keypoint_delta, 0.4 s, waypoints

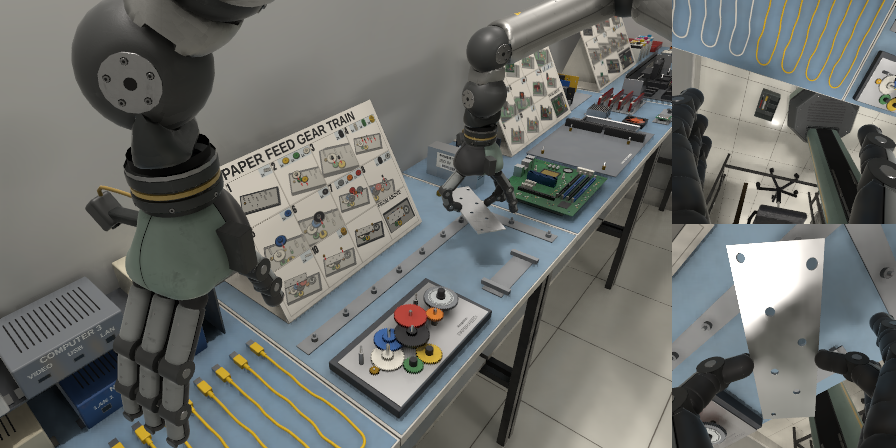R 252 530 848, 1 100 -1, 98 -1 22, 48, tips 0 -34 131, 23 78 145, 0 32 132, -23 78 145. L -114 306 287, 0 100 0, 49 0 87, 126, tips 0 76 145, 23 -74 147, 0 -74 147, -23 -74 147. Base. Camera 1426, -3 55 84, 100 5 0

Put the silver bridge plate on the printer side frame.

R440500395514499521485499467t500509497i500500500m500487496r500500500 L499500500 B500500500
